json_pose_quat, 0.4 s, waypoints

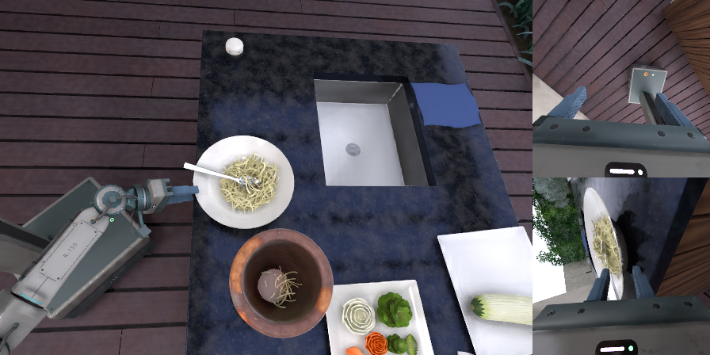R 415 -463 990, 79 -42 -45, -40 21 -89, 36. L 450 378 1363, 0 0 -100, 0 -100 0, 110. Camera 268 -760 1840, 36 20 -91, 68 -73 11
{"right": {"position": [0.415, -0.463, 0.990], "rotation": [0.270, -0.439, 0.730, -0.448], "gripper": 0.036}, "left": {"position": [0.450, 0.378, 1.363], "rotation": [0.000, -1.000, 0.000, 0.001], "gripper": 0.110}}

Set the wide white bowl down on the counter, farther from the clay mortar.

{"right": {"position": [0.459, -0.486, 0.964]}, "left": {"rotation": [0.000, -1.000, 0.000, 0.000]}}
